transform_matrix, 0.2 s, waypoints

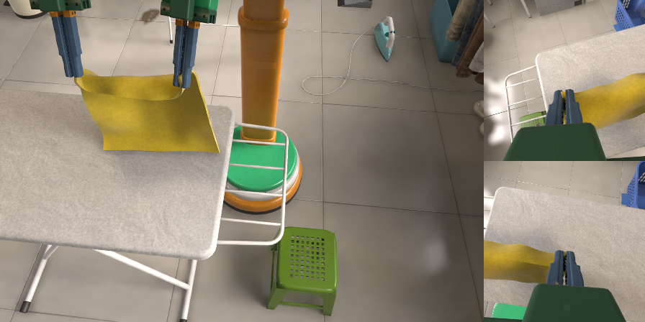R 482 -296 1111, 48 3 -88, 7 -100 1, 3. L 483 -107 1106, 58 -10 -81, -19 -98 -1, 3. Camera 944 49 1574, -55 -7 -84, -11 99 -1
right matrix: 0.878 0.065 0.475 0.482 0.060 -0.998 0.026 -0.296 0.476 0.006 -0.880 1.111; gripper: 0.003
left matrix: 0.793 -0.192 0.578 0.483 -0.162 -0.981 -0.104 -0.107 0.587 -0.011 -0.809 1.106; gripper: 0.003

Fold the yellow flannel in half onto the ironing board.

right matrix: 0.901 0.066 0.429 0.452 0.061 -0.998 0.025 -0.295 0.430 0.003 -0.903 1.089; gripper: 0.001
left matrix: 0.854 -0.185 0.487 0.455 -0.168 -0.983 -0.078 -0.106 0.493 -0.015 -0.870 1.084; gripper: 0.000
